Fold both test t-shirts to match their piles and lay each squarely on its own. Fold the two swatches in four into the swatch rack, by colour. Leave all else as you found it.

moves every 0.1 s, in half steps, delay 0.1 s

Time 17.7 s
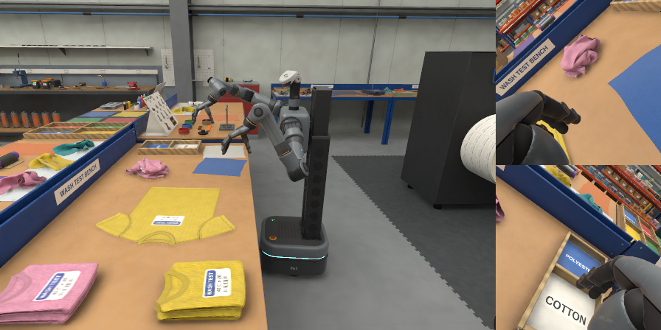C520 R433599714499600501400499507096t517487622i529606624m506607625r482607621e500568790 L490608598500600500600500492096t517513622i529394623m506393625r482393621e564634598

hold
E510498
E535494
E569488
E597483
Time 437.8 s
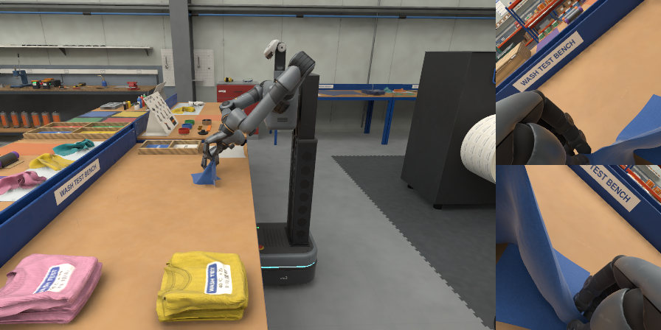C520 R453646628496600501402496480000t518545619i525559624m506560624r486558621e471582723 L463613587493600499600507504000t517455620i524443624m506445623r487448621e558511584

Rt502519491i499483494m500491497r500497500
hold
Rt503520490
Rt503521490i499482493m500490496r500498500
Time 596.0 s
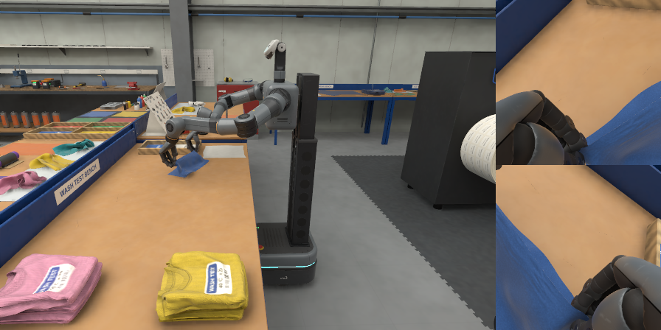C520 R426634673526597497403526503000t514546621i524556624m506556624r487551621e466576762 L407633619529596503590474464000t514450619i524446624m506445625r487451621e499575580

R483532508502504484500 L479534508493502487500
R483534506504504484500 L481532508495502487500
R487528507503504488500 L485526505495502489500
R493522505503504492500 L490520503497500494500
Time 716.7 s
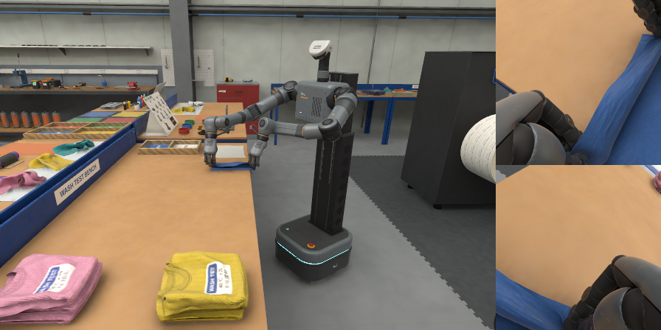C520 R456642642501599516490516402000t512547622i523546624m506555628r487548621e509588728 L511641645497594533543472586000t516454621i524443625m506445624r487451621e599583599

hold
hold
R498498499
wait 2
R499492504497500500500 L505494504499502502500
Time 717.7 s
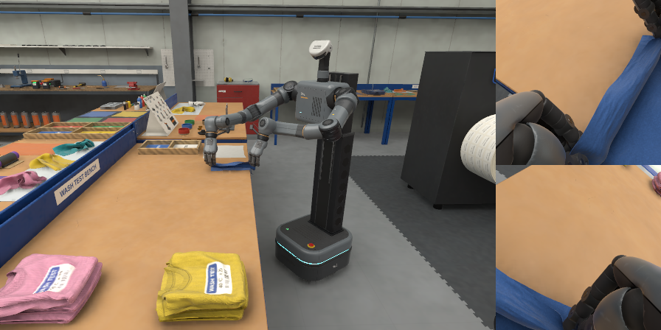C520 R456640643500599514490514402000t512547622i523546624m506555628r487548621e509589731 L512640645495595531544474586000t516454621i524443625m506445624r487451621e599583598

R498470523492502501500 L503468522491506508500
R495472524490502500500 L504472525491506508500
R494474525490502500500 L504474525492506507500e488490503
R495474526492502501500 L502478527492506507500e485488504
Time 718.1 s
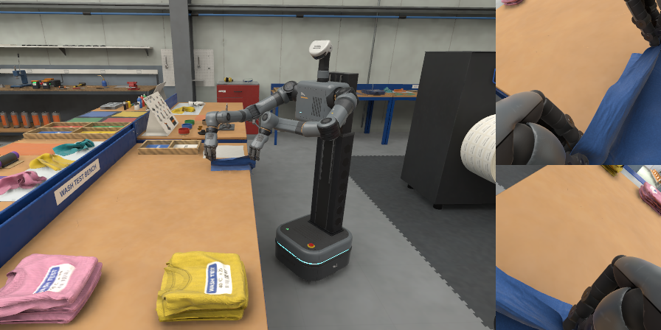C520 R455634648500600508488508401000t512547622i523546624m506555628r487548621e508591739 L511633650490596524548483586000t516454621i524443625m506445624r487451621e597582599

R495476526492502501500e497500540 L502480527491506508500
R495480526492502501500 L504482528491506508500
R496482529492502501500 L503484530492506507500
R494486531 L503488532494506505500
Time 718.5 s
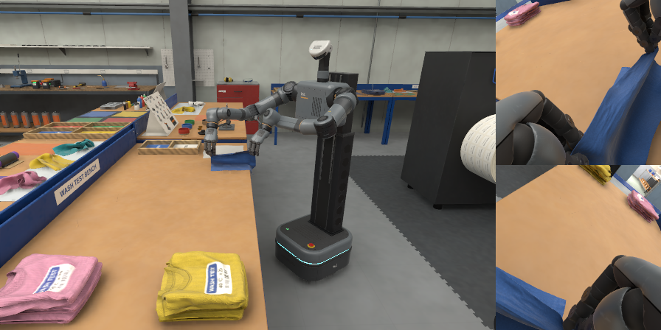C520 R455629653499600501487501401000t512547622i523546624m506555628r487548621e508591748 L511628655484597518552493585000t516454621i524443625m506445624r487451621e593580601

R494486531497500500500 L504488535495506506500
R496486532497500500500 L504488535496506505500
R498486533 L504490538496506505500
R497490538497500500500 L504494538495506506500
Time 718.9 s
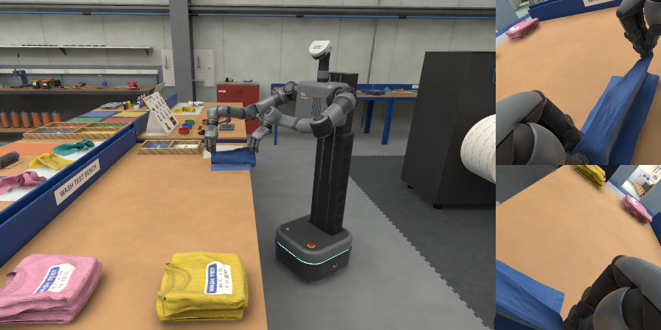C520 R455627659499600498487498401000t512547622i523546624m506555628r487548621e509592754 L511625662481597514555499583000t516454621i524442625m506445624r487451621e589580604

R497494538496500502500 L503496540497506508500
R495500536 L502502541496506505500
R494506535496500499500 L503508540498504503500e479502524
R493512532494500501500 L502514537498502503500
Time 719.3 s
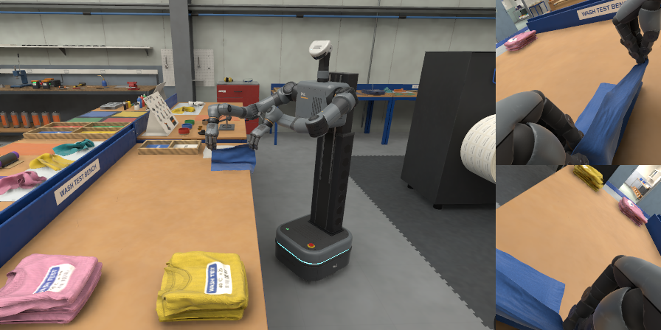C520 R454626667498600496487496401000t512547622i523546624m506555628r487548621e510592762 L510624670476597511558505581000t516454621i524443625m506445624r487451621e584581608

R497516528494502501500 L504518528
R497510510499502502500 L506514509501500498500
R497504490504500501500 L506508489504500495500
R497502470 L506504472506498492500
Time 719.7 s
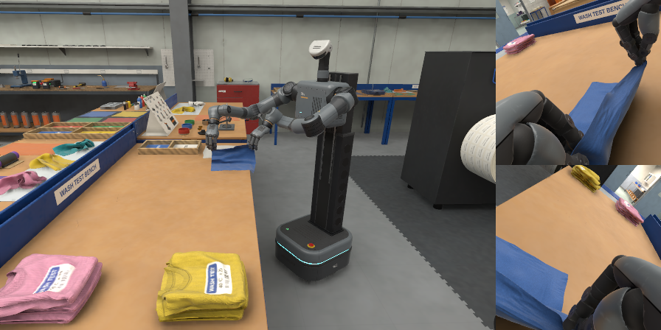C520 R454628672498600494486494401000t512547622i523546623m506555628r487548621e512593765 L510627675476596510558507581000t516454621i524442625m506445624r487451621e582582612

R497502458506500499500 L506504459507498490500
R499502454506500499500 L505504456506498492500
R501502456506500502500 L506506455506498492500
R500504460507500500500 L507508458509498492500e527494470
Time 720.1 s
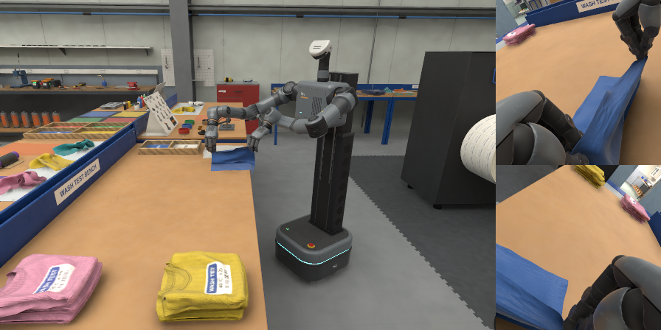C520 R454629664499600498487498401000t512547622i523546624m506555628r487548621e510593759 L510627668480597512557501582000t516454621i524443625m506445624r487451621e585582608

R500506463507500500500 L508510463509498492500
R500512463507500500500 L506514462509496492500
R499516464507500500500 L505518464510496490500
R500518467507498500500 L505520464510496490500
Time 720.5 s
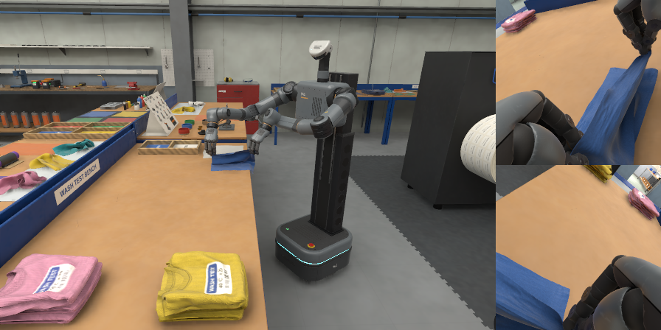C520 R455631657500600503487503401000t512547622i523547624m506555628r487548621e508592750 L511629660485597517554493584000t516454621i524443625m506445624r487451621e590581603

R502520467508498499500t509528485 L505520466509496492500
R500518470509500502500m500482490 L506522469509494492500
R500518473507500500500 L504526471510494490500
R500520473507498500500 L504528471512494491500
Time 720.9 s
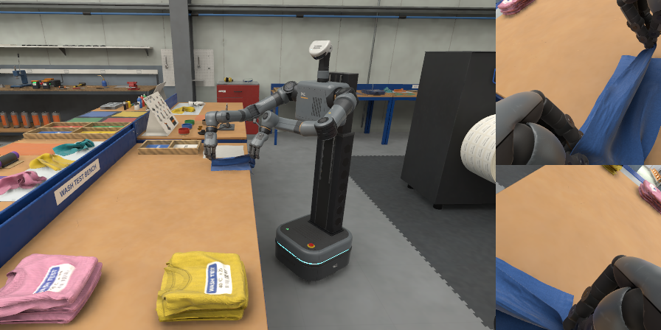C520 R455636650500600510488509401000t512548622i523547624m506556628r487548621e508590741 L512633653491597523550485585000t516454621i524443625m506445624r487451621e594582601

R502520474507498500500 L504530475510496493500
R501520476 L504532478510496493500e516504492
R502520477504498501500 L504530478512494494500
R503518482504498501500 L503526482509494494500
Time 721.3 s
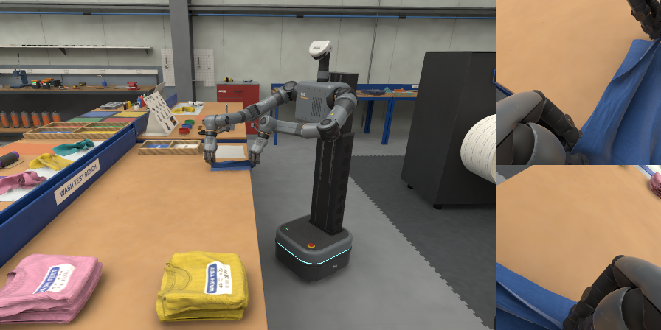C520 R455640645501599514489514402000t512548621i523547624m506556629r487548621e508589733 L512639648495595529545476586000t516454621i524443625m506445624r487451621e597583599

R501514488504500501500 L503520490508498496500
L504512495
R500500497
hold
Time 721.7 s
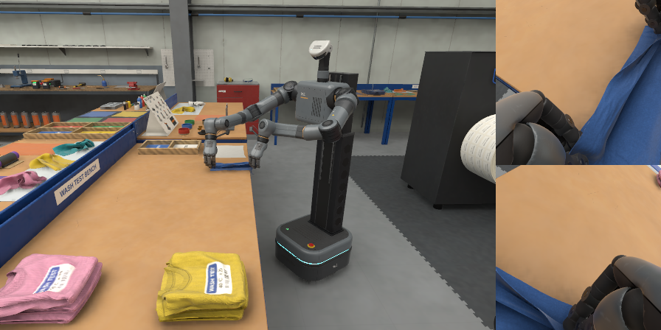C520 R456643642501599517490517402000t512548621i523547624m506556628r487548621e509588728 L512643645497594534542470586000t516454621i524443625m506445624r487451621e599584599

hold
L503502500501500498500
hold
hold
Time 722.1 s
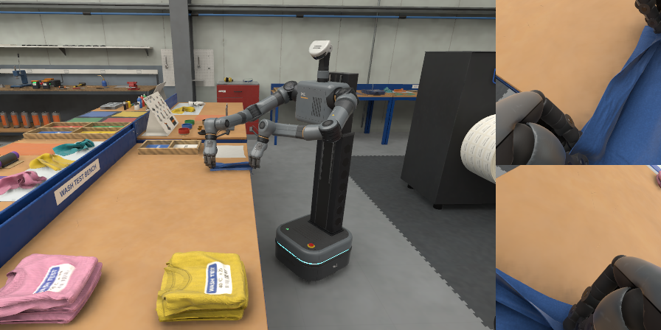C520 R456643642501599517490517402000t512549621i523547624m506556629r487548621e509588728 L512643645497594534542470586000t516454621i524443625m506445624r487451621e599584599

hold
hold
hold
hold
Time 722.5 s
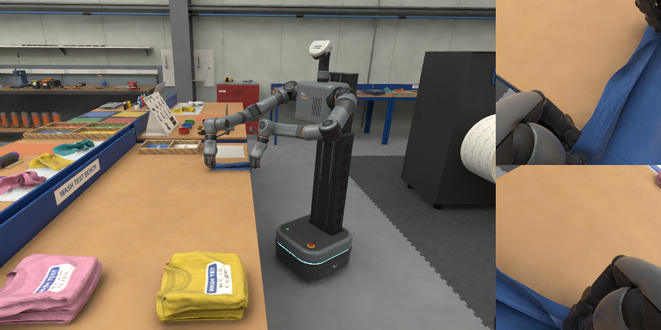C520 R455643642501599517490517402000t512549621i524548624m506557629r487548621e509588728 L512643645498594534542470586000t516454621i524443625m506445624r487451621e599584599

hold
hold
hold
hold
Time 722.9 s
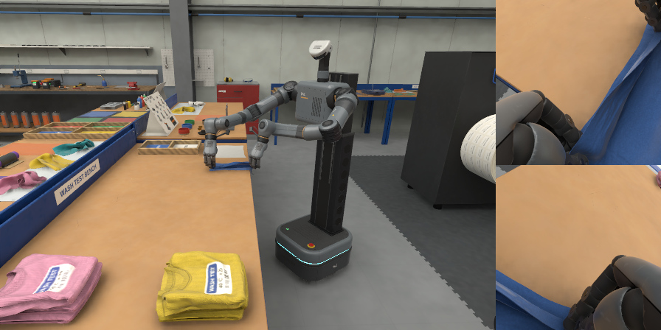C520 R456643642501599517490517402000t512550621i524548624m506557629r487548621e509588728 L512643645498594534542470586000t516454621i524443625m506445624r487451621e599584599

hold
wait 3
L500500500
Rt509524487
hold
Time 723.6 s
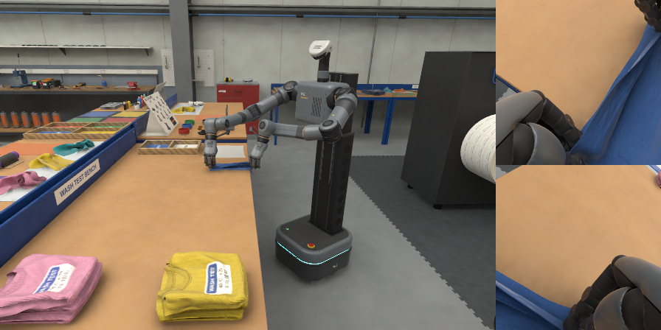C520 R456643642501599517490517402000t511551620i523547624m506558629r487548621e509588728 L512643645498594534542470586000t516454621i524443625m506445624r487451621e599585599

hold
hold
hold
hold
hold
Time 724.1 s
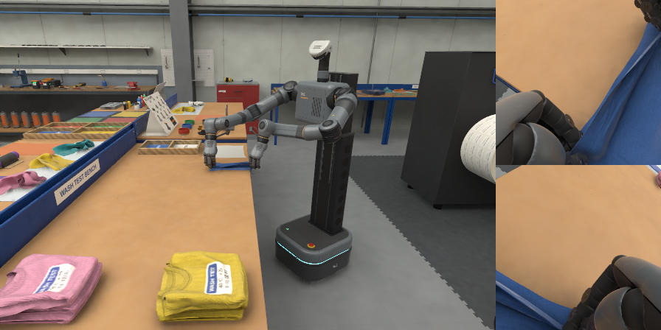C520 R456643642501599517490517402000t511553620i523541621m506558629r487548621e509588728 L512643645498594534542470585000t516454621i524443625m506445624r487451621e599585599

hold
Rt509521488i499489494 Lt504477488
R500500497t508514493i500495497m500484491r500501500 L500500497t503485493i499516493m500506497r500497500
R499498494t504496501i501509503m500495496r499507500 L501498496t501503500i500503497m500498499r499493500
R502496491t503490504i501511504m500495497r500504500 L500496493t500510502i500500499m500497500r499493500
R500496490t502483504i501516504m500500496r499507500 L502496491t500517503i501494500m500492500r499490500
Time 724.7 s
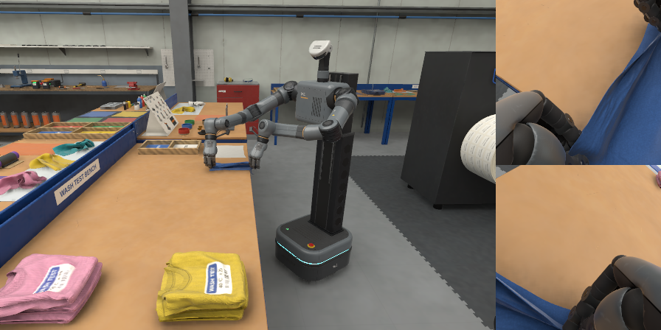C520 R455643641501599517490517402000t512551620i523543621m506558628r487551621e509588727 L512643645498594534542470585000t517456621i524442624m506443624r487446621e599584599

R500498490t504485504i501515503m500496496r500502500 L500496490i500495501m500495501r499494500
R501496488498500499500t504477504i502523503m500503498r499507500 L501496488t500511501i501492500m500492500r499491500
R502496487496500499500t506477505i502522504m500499498r500502500 L504496485t500502500i500498500m500498500r500496500
R502494484494498501500t509477502i502521501m500505499r499507500 L506496482t500505500i501494500m500494500r499492500
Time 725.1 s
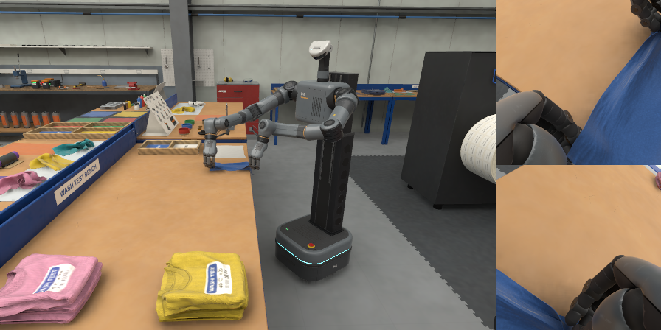C520 R456642639501599516490516402006t514536623i525559624m506558625r487557621e510587725 L512642642498594534542470585020t517472624i525436625m506436624r486437621e600584598

R502494481493500502500t503496500i500503500m500503500r500504500 L508496479t500502500i500497500m500498500r500497500
R502492481492500501500t499498499i500501500m500509500r499509500 L511494476t500506500i501494500m500494500r499494500
R502492484492500501500r499507500 L512492477t500502500i500498500m500498500r500498500
R501490488492500501500t498495500i500505500m500510500r499510500 L512490481t500504500i500496500m500495500r500496500
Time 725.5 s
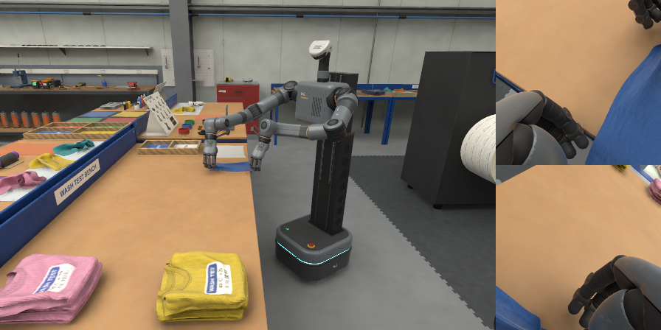C520 R456641635500599511490511401024t518526624i525568624m506565624r486565621e510587723 L514641637498594534542470585028t517476623i526431625m506431624r485430621e603583596

R500486490492502501500t499498500i500502500m500504500r500504500 L512488484i500498500m500498500
R499480492490502500500t500496500i500504500m500505500r500505500 L515482484t500503500i500497500m500497500r500497500e515482486
R500474493490502500500t500498500m500502500r500502500 L515474486t500502500i500498500m500498500r500498500
R502466494489504502500t500497500i500503500m500503500r500503500 L516468489t500502500i500498500m500498500r500498500
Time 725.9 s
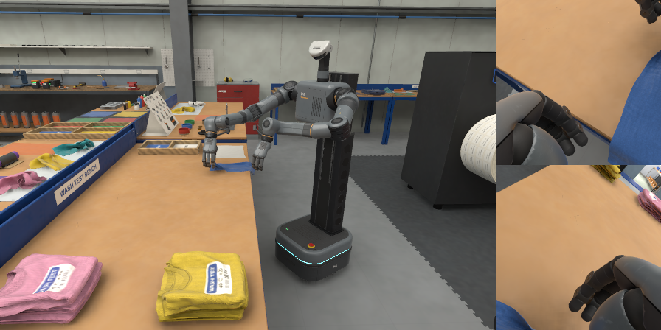C520 R456637632500600504489504401033t517522623i526572624m506572624r485572621e510587724 L517638634498594534542470586035t516479623i526427625m506427624r485427621e607580593

R501464496490504503500t500497500i500502500m500502500r500502500 L513464492t500502500i500498500m500498500r500498500
R500468497492502501500t500498500 L512466494
R500476500493502500500i500501500 L509474494
R500488500 L505486496
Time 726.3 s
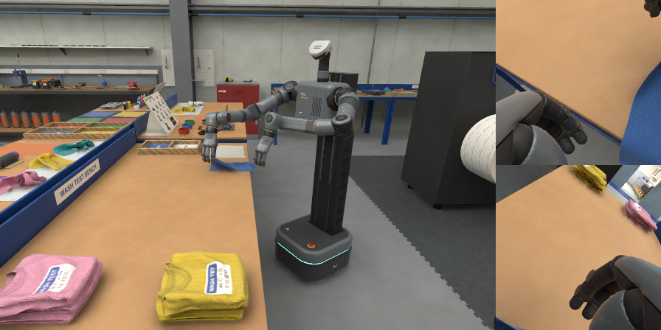C520 R456630631498600497487497401039t517519623i526574625m506574624r485575621e509588728 L520631632497594534542470586039t516481623i526425625m506425624r485425621e610577591

R500496500
hold
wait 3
L499498502
hold
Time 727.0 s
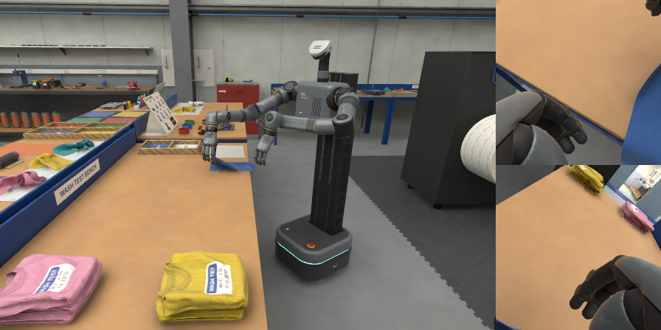C520 R456629631499600496486496401039t517519623i526575625m506574624r485575621e509588729 L520630632498594534542470585039t516481623i526425625m506425624r485425621e611576590

hold
hold
R501500506 L494498501498506503500i500501500m500501500r500501500
R500502513 L489496502494512505500t500498500i500502500m500502500r500502500
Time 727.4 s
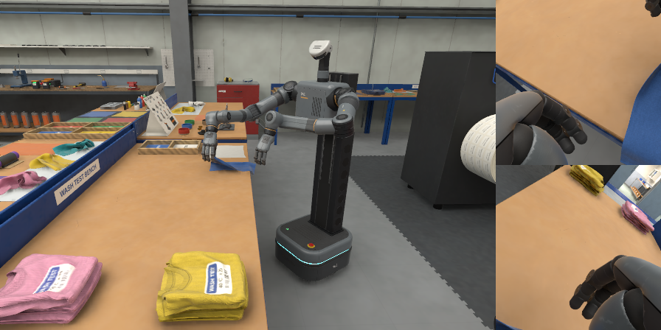C520 R456629631499600496486496401039t517519623i526575625m506574624r485575621e509588729 L520630632498594534543470585039t516481623i526425625m506425624r485425621e611576590

R499504522499500502500 L480492503488518506500t501496500m500501500
R499504524497500500500 L474490505486524509500t500498500i500502500m500502500r500502500
R499504524 L470492507484526511500t501496500i500503500r500502500
R499504522497500500500 L468492503484526511500t501490498i500506499m500504499r500503500
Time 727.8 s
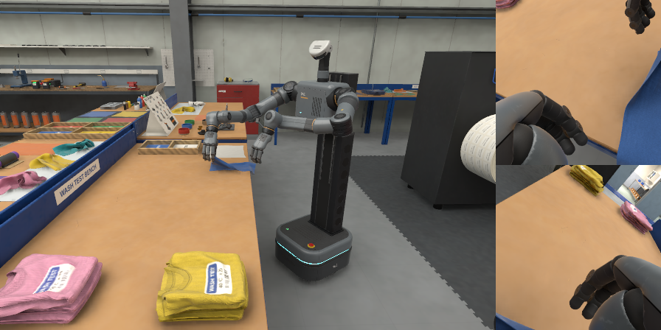C520 R456630636498600495486495401039t517519623i526575625m506574624r485575621e509590733 L515628632497596526557480580034t517478623i526428625m506427624r485427621e609575591

R501506518 L468494503486526509500t500501500i500501500m500501500
R500506517 L468498506484526511500t500495499i500504499m500502500r500503500e485490504
R498506513498500499500 L468500509484526511500t499502501i500500501
R500506507497500500500 L464500508486526509500t500499500i500501500m500501500r500504500
